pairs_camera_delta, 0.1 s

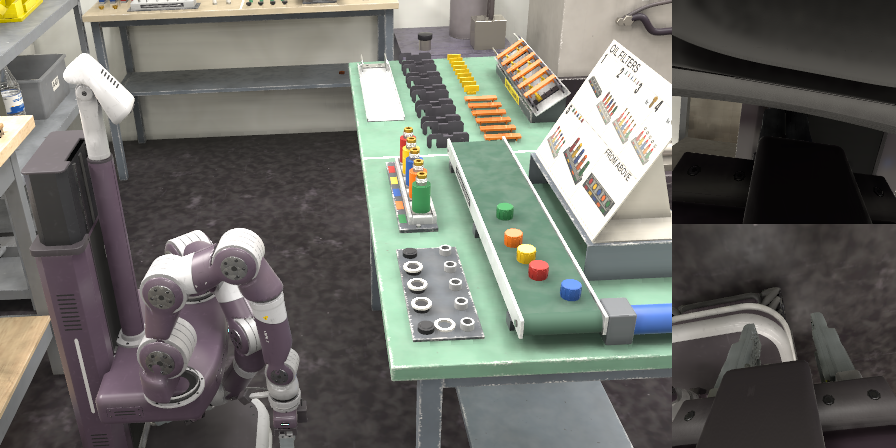R -106 492 1736, 3 88 48, 3 48 -88, 52. L -466 512 2065, -89 43 18, 5 47 -88, 5. Base. Camera 1683, -4 -88 -47

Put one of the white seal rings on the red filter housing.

R: position x=+0 y=+0 z=+0 | L: position x=+4 y=-3 z=-1 rotation rx=+0.0 ry=+0.0 rz=-0.1 grip=-5
